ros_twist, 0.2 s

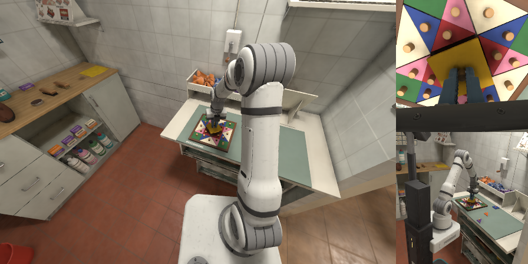R 565 98 64, 0 0 -100, 16 -99 0, 10. Base. Camera 1 156 662, 64 5 -76, 8 -100 0

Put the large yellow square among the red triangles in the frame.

twist: {linear: {x: 0.000, y: -0.005, z: -0.042}, angular: {x: 0.00, y: 0.00, z: 0.00}}
gripper: {position: 0.000}
cmd_vel: {linear: {x: 0.000, y: 0.000}, angular: {z: 0.00}}
